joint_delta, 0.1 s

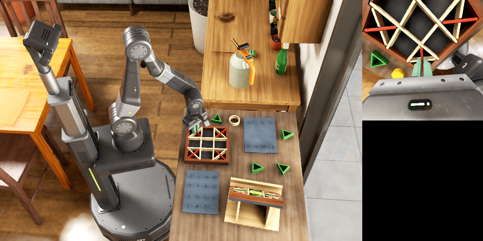R joints -1 24 116 0 40 62, 382 -58 867, 0 0 -100, -87 -49 0, 5. Torso joints 405. Base. Camera 205 -1106 2343, 7 60 -79, 98 -18 -6

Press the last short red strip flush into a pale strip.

R499502501500496501495 B500500500
